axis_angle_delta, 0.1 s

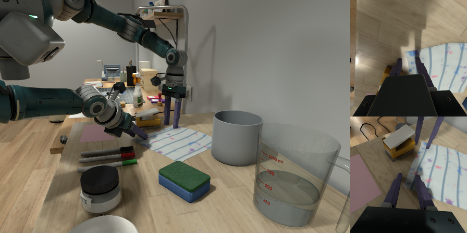R 223 250 15, -3 77 -64, 100 4 0, 34. L 259 396 14, -3 -9 -100, 96 -28 0, 34. Camera 617 -255 286, -44 84 -31, 88 47 2

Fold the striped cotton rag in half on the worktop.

right position: 0.0 -0.1 -0.2; rotation: -0.72 0.69 -0.01 0.5; gripper: 0.0
left position: -0.1 0.0 -0.2; gripper: 0.0
